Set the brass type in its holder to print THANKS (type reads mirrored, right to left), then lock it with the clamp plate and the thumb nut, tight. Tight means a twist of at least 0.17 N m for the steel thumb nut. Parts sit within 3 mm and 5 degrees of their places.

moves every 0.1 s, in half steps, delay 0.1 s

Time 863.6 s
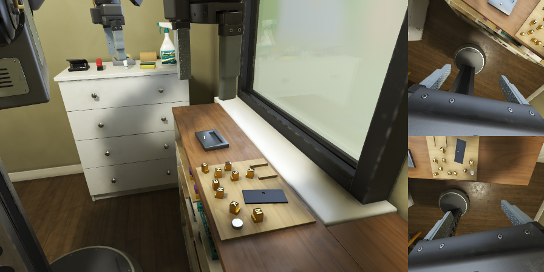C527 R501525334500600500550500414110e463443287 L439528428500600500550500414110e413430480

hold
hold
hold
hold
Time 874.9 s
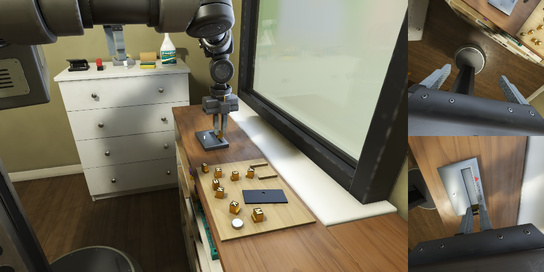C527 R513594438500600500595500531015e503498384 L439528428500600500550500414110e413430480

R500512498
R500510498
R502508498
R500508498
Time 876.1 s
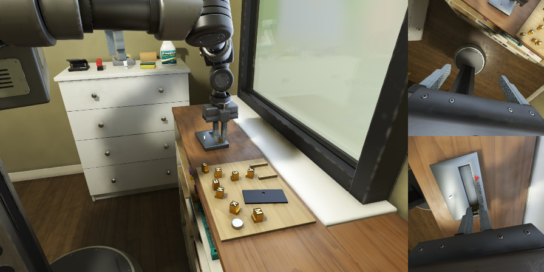C527 R513601437500600500595500531015e502502385 L439528428500600500550500414110e413430480

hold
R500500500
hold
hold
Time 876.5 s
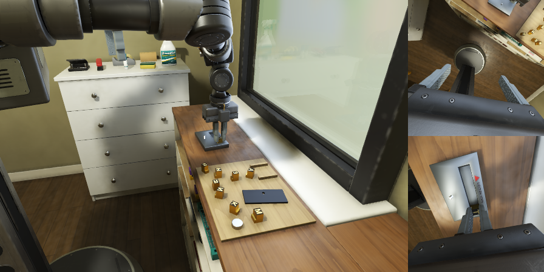C527 R513601437500600500595500531015e502502384 L439528428500600500550500414110e413430480

hold
hold
R500500500500500500514
R500500500500500500509
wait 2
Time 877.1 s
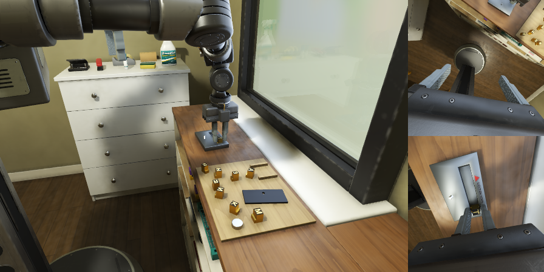C527 R513601437500600500595500531029e502502384 L439528428500600500550500414110e413430480

R500494500
R500480500
R498460494
R497438482
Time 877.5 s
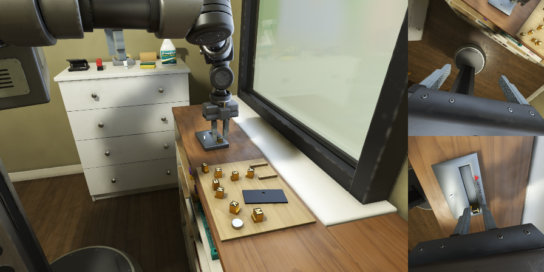C527 R513598437500600500595500531024e503501384 L439528428500600500550500414110e413430480

R496434454500502500500
R496450416500506500500
R491472387500512500500
R490488373500518502500e520484379
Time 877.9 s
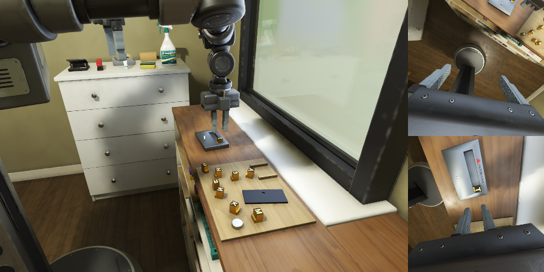C527 R512587425501600500596499529024e506493373 L439528428500600500550500414110e413430480

R490498375500518502505
R492506381500516502500
R493514400498510500500
R494524422
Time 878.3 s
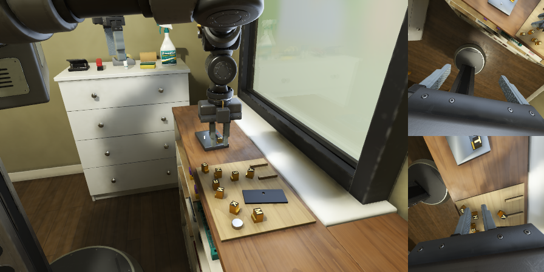C527 R511586400500600501599500517029e509491348 L439528428500600500550500414110e414430480

R494530450498502502497
R497530476500500502500
R498524492500500500500
R498514498
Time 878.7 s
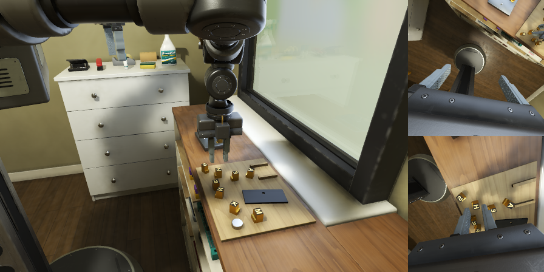C527 R510592391500600500599500516026e509495337 L439528428500600500550500414110e413430480

R498506500
hold
R500500500
hold
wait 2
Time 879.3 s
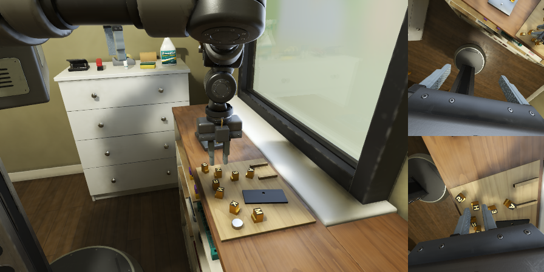C527 R510594391500600500599500516026e509496337 L439528428500600500550500414110e413430480

R500508500
R500518500
R500526500
R502526500
R500522500e502508508
